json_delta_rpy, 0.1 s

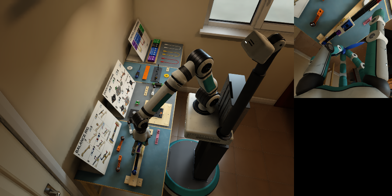R 415 297 273, -1 -5 -100, -100 8 1, 10, tips 0 -12 146, 99 -32 141, 8 11 146, -8 11 146, -90 -29 145. Base. Camera 279 887 1378, 12 -64 -76, -98 -19 1

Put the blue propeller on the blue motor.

{"arm": {"position": {"x": 2.3, "y": 17.4, "z": -6.9}, "rotation": {"roll": -1.6, "pitch": 0.7, "yaw": 3.6}, "grip": 0.00}}
